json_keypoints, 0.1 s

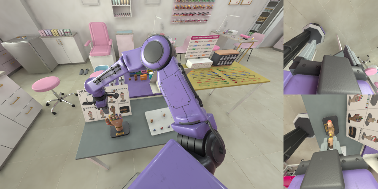R 530 -129 295, -1 -1 -100, 87 -49 0, 18. L 299 440 369, 0 0 -100, 99 12 0, 94. Head -42 45. Camera 111 -54 800, 53 -47 -71, -67 -74 0
{"right": {"points": [530.2, -128.1, 414.6, 513.1, -119.7, 294.7, 545.9, -138.2, 294.6]}, "left": {"points": [299.2, 439.7, 489.3, 355.4, 446.3, 369.1, 242.3, 432.7, 369.5]}, "head": [-0.733, 0.785]}

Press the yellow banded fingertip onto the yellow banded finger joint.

{"right": {"points": [529.8, -128.1, 403.5, 520.9, -123.9, 283.5, 538.3, -133.7, 283.5]}, "left": {"points": [298.9, 439.7, 489.4, 355.1, 446.1, 369.2, 241.9, 432.7, 369.6]}}
